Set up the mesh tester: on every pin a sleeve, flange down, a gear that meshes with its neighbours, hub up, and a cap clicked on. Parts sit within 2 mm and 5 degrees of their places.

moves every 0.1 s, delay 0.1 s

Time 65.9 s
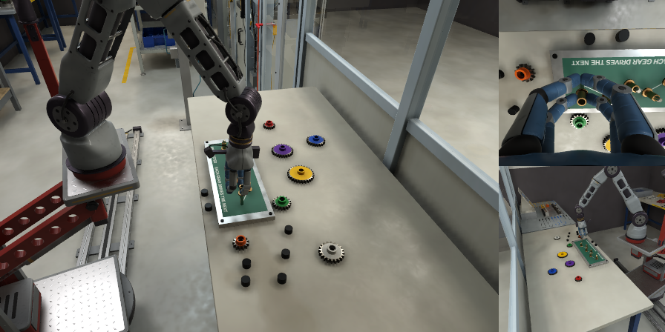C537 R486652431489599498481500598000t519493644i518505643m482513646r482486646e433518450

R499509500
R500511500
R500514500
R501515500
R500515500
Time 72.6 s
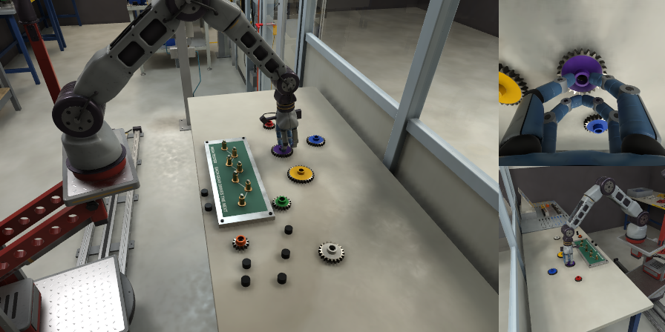C537 R531665505510599502481500598017t519484645i518517645m482505641r482495641e457539487

R492472500
R479465500500499500500
R465465500500498500500
R455473500500498500500
R451485500500498501500
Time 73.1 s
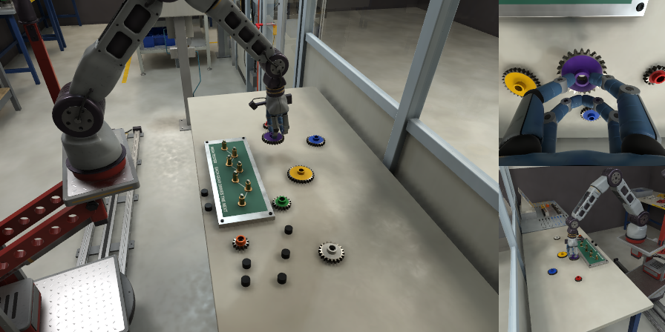C537 R520650505511599502479500598017t519484645i518517645m482505641r482495641e446528485

R448493500500498501500
R447497500500498501500
R447500500500498501500
R450501500500498501500
R457502500500498500500
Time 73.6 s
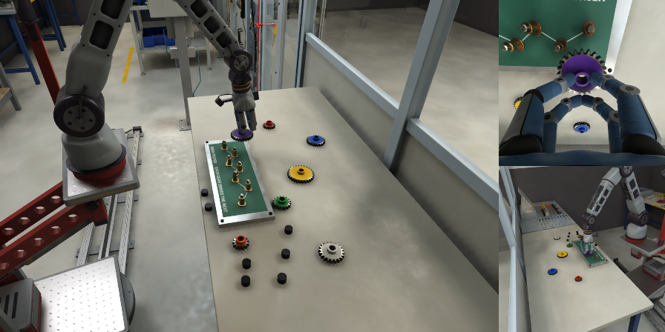C537 R492648505510599503476500597017t519484645i518517645m482505641r482495641e428515484

R466503500500498500500
R477503500
R488503499499499501500
R496501500
R499500500500500501500
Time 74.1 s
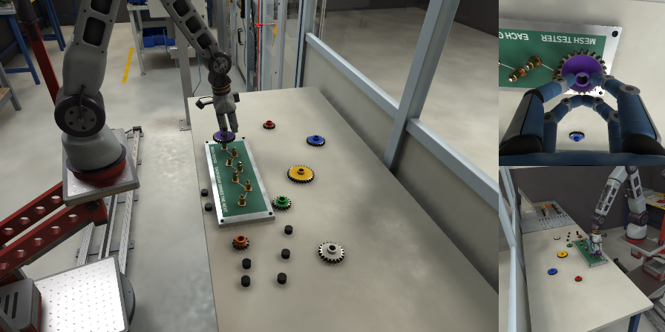C537 R479650505511599503473500596017t519484645i518517645m482505641r482495641e420511483

hold
hold
hold
R500501500
R500503499
R500504498
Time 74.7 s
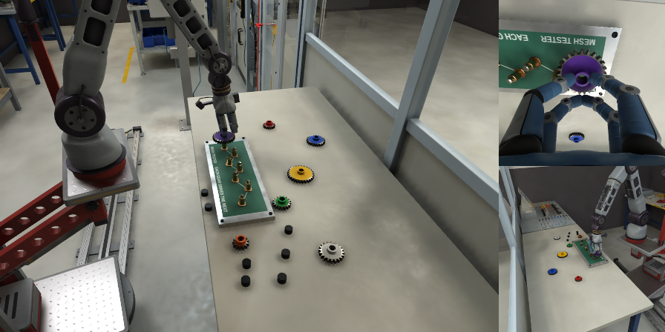C537 R479650505510599503473500596017t519484645i518517645m482505641r482495641e420511484

R499504498
R499504499
R500504499
R500504500
R500503501
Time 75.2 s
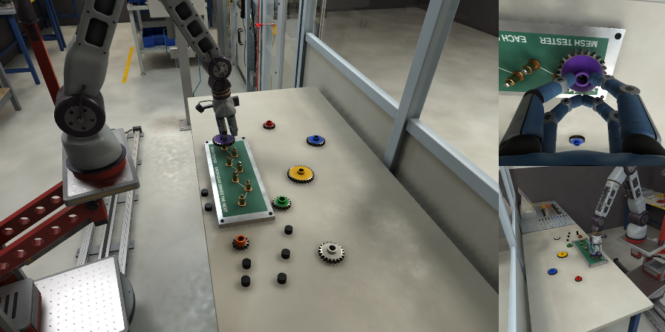C537 R478653505510599503473500596017t519484645i518517645m482505641r482495641e422513484

R500504501
R500505500
R500507500
R500506500
R500504500
